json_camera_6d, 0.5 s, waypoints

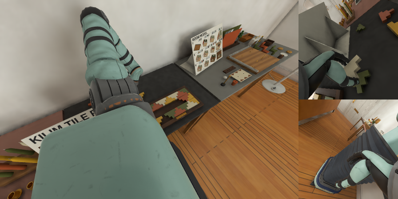R 337 471 348, 6 57 82, -98 19 -7, 65, tips 13 1 105, 18 78 105, 3 78 105. L -134 -9 706, 4 56 83, 48 -74 47, 47, tips 12 -9 104, 18 -68 105, 3 -68 105. Base. Head 66 54. Camera 635, -5 -57 -82
{"right": {"position": [0.337, 0.471, 0.348], "rotation": [0.198, 0.801, -0.565, -0.979, 0.194, -0.068], "gripper": 0.065, "thumb": [0.013, 0.001, 0.105], "index": [0.018, 0.078, 0.105], "middle": [0.003, 0.078, 0.105]}, "left": {"position": [-0.134, -0.009, 0.706], "rotation": [-0.874, -0.382, 0.302, 0.485, -0.735, 0.474], "gripper": 0.047, "thumb": [0.012, -0.009, 0.104], "index": [0.018, -0.068, 0.105], "middle": [0.003, -0.068, 0.105]}, "base": [0.000, 0.000, 0.000], "head": [1.151, 0.944]}

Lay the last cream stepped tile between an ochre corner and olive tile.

{"right": {"position": [0.337, 0.471, 0.348], "rotation": [0.198, 0.801, -0.564, -0.979, 0.194, -0.067], "gripper": 0.064, "thumb": [0.013, 0.001, 0.105], "index": [0.018, 0.078, 0.105], "middle": [0.003, 0.078, 0.105]}, "left": {"position": [0.023, 0.032, 0.670], "rotation": [-0.999, 0.034, 0.032, -0.010, -0.825, 0.565], "gripper": 0.032, "thumb": [0.015, -0.042, 0.096], "index": [0.017, -0.046, 0.101], "middle": [0.003, -0.056, 0.102]}, "base": [0.000, 0.000, 0.000], "head": [1.151, 0.944]}
